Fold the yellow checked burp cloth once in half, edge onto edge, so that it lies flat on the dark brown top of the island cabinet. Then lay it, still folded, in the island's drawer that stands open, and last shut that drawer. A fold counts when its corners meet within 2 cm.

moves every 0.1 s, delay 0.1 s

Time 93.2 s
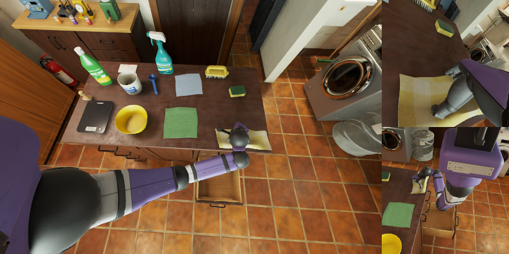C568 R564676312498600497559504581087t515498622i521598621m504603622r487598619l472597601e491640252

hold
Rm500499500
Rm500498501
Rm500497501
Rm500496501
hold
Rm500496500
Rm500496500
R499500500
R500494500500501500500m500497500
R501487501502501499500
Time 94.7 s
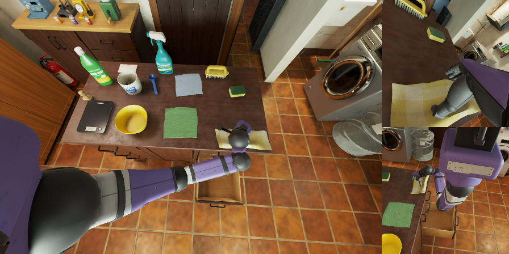C568 R568666313507599508564490576085t515497622i521598621m504597623r487598619l472597601e488641251

R531496498514508486500
R531497497514508486500
R526498498512507488500
R518499498508505491500
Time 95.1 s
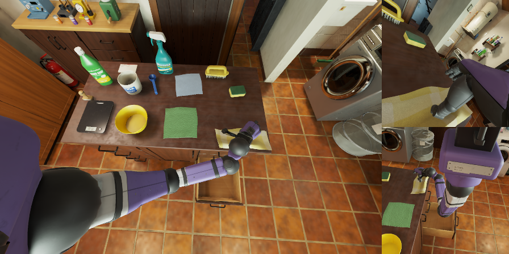C568 R580665313523594523568467566086t515497622i521598621m504598623r487598619l472597601e482643249

R510500499504503495500
hold
hold
hold
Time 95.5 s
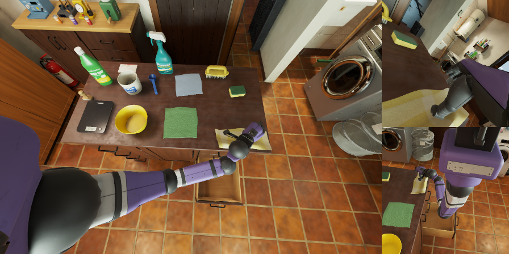C568 R584664313530592527568460561086t515497622i521598621m504598623r487598619l472597601e479644248

hold
R500497500
R500492500e499492500
R501485500e499484500
R500480500e499479500
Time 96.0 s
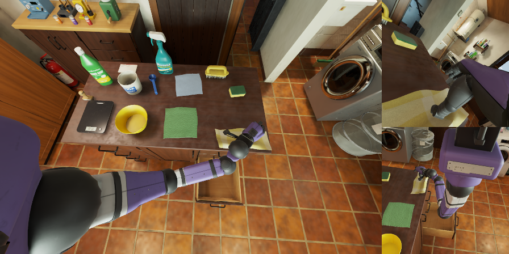C568 R584664313530592527568460561086t515497622i521598621m504598623r487598619l472597601e479644248

R500476500e500479500
R500474500e501478500
R501474500e501478500
R500477500e500478500
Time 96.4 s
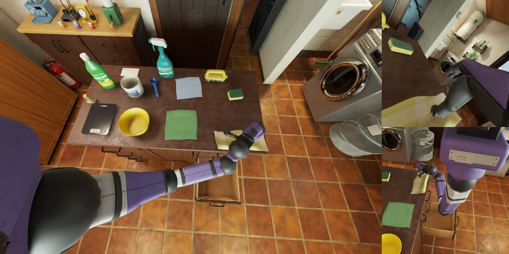C568 R584663313530591527568460561086t515497622i521598621m504598623r487598619l472597601e480644249

R500479500e499479500
R500480500e499479500
R500480500e499479500
R500479500e499479500
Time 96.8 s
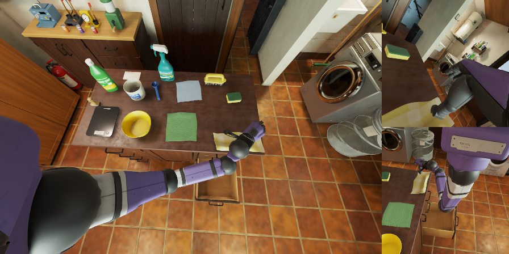C568 R584663313530592527568460561086t515497622i521598621m504598623r487598619l472597601e480644249

R500479500e499479500
R500480500e499479500
R500479500e499479500
R500479500e499479500
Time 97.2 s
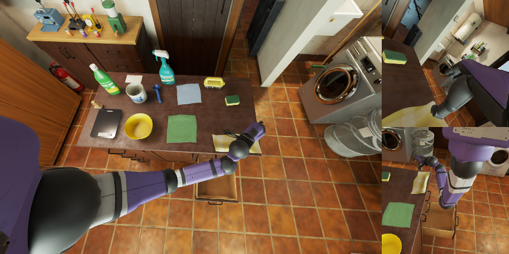C568 R584663313530592527568460561086t515497622i521598621m504598623r487598619l472597601e480644249

R500478500e499479500
R500479500e499479500
R500482500e498479500
R500488500e498481500
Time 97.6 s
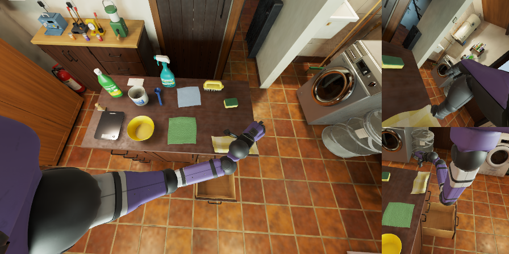C568 R584663313530592527568460561086t515497622i521598621m504598623r487598619l472597601e480643249

R500494500
hold
hold
hold
